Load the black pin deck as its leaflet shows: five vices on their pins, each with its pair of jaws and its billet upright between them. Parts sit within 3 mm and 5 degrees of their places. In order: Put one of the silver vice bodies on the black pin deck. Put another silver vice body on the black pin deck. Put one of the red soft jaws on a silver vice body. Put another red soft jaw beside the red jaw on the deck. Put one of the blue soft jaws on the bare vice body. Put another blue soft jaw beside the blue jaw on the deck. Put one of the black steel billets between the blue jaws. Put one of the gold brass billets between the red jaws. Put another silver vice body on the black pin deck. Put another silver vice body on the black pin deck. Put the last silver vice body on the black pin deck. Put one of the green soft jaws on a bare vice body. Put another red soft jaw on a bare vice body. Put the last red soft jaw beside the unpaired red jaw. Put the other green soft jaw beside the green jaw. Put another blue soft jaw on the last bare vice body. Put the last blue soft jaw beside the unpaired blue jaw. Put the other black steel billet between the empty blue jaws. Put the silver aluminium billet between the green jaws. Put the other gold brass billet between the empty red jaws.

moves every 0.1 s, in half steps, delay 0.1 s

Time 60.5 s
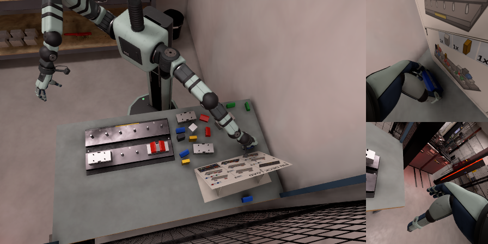C566 R353739389500600500443500418081t513490603i518589604m503590605r489590602e369661474 L622810349500600500403499474053t513493605i518427606m503427605r489429602e545725378

Lt503462489m500513498
L497484504t504460486i500529494m501517497r500503500
L497472504t504461487i500528494r500504500
L490456503500502500500t503465490i499524496m501515498
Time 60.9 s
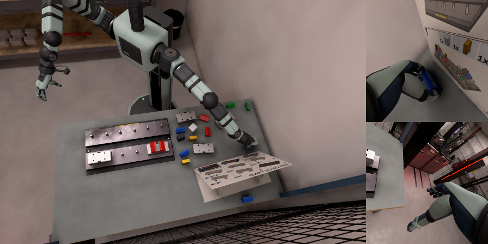C566 R353739389500600500443500418081t513490603i518589604m503590605r489590602e369661474 L622809349500600500403499474050t513489605i518427605m503427605r489431602e545724378

L483444502502504499500t502470492i499520497m500512498e484440490
L473436500500506500500t501477495i499516498m500510499e474428484
L453432499500510500500t501483497i500512499m500507499e460414482
L427430496499516498500t501487499i500510500m500506500e448400486
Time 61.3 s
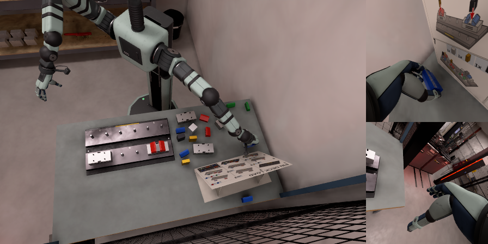C566 R353739389500600500443500418081t513490603i518589604m503590605r489590602e369661474 L618799348500600500403500477050t513491605i518428605m503428605r489434602e543712376

L405438493499520498500t501488499i500509500
L394452494500522500500t501483498i499512499m500507499
L389468492503524501500t502474495i499516498m500509498
L386480490501526502500t503463490i499522496m500512497
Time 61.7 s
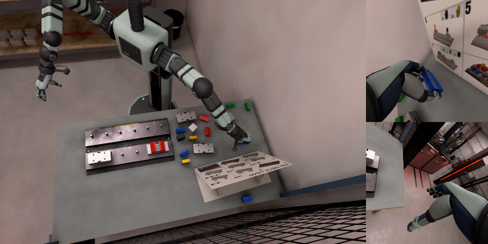C566 R353739389500600500443500418081t513490603i518589604m503590605r489590602e369661474 L600787346500600499400500490051t513492604i518429606m503428606r489434602e530691375

L387488489500526500500t503461489i499523496m500512498
L386490490500526500500m500513498r500502500
L384490491500526500500t503464490
L384490491500526500500t502468492i500520497m501512498
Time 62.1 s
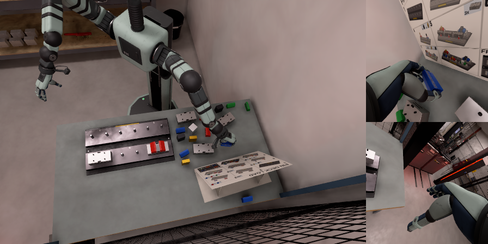C566 R353739389500600500443500418081t513490603i518589604m503590605r489590602e369661474 L576784344500600499400501509050t513491604i517429605m503428605r489435602e516681374

L385492488500526500500t502472494i500517498m501510498
L386492490501524502500t501477496i500514499m501509499
L386492490501524502500t501480497i500513499m500508499
L386490490500526500500t501482498i500512499
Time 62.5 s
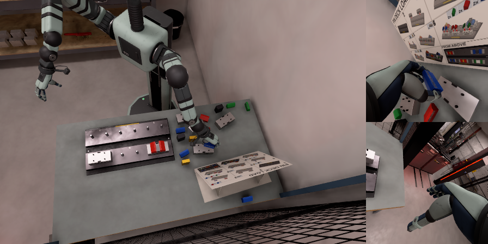C566 R353739389500600500443500418081t513490603i518589604m503590605r489590602e369661474 L552782341500600500404501528050t513491604i518429605m503428605r489436602e502675376

L386490490500526500500t501483498m500508499
L383490489500526500500t501479497i500514499
L386490490500526500500t502472495i499517498m500510498
L386490490500526500500t502467492i499520497m500511498
